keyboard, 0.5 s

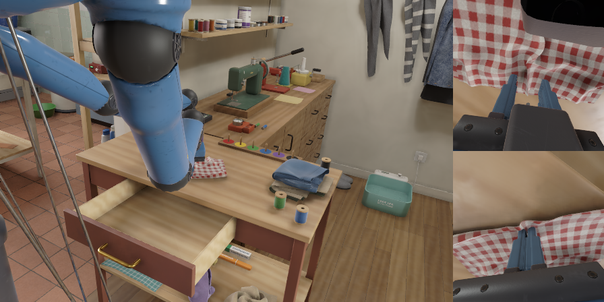R -93 582 1066, -5 96 26, -98 0 -20, 2. L -115 567 1172, 0 100 5, -98 1 -20, 36. Base. Camera 1419, 3 42 91, 100 -7 0

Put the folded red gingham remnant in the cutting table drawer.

R> z3 L> a4 f1 w30 i4 j1
